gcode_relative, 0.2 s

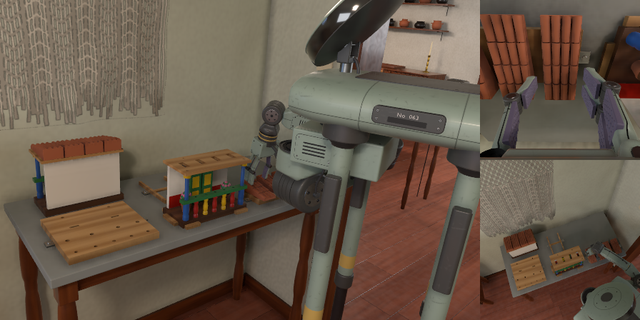R 492 -288 63, 19 -7 -98, 34 94 0, 65. Base. Camera -108 941 590, 45 -83 -33, -86 -50 7

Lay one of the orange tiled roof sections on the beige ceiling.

G91 G1 X1.3 Y0.0 Z-7.8 A0.0 B0.0 C-0.2 S64.9
